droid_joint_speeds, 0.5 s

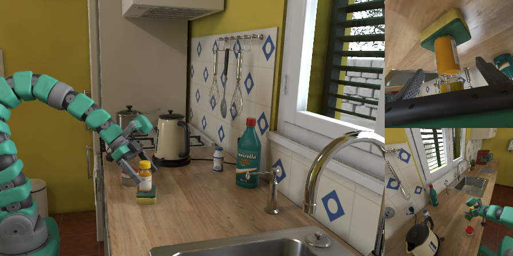R joints -1 -6 -14 34 2 8 36, 448 -99 93, 58 -41 -70, 58 81 0, 105. Torso joints 132. Camera 291 -1172 496, 28 94 -22, 96 -28 3

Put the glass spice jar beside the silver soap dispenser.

[0.00, 0.00, 0.00, 0.00, 0.00, 0.00, 0.00, 0.99, 0.000]
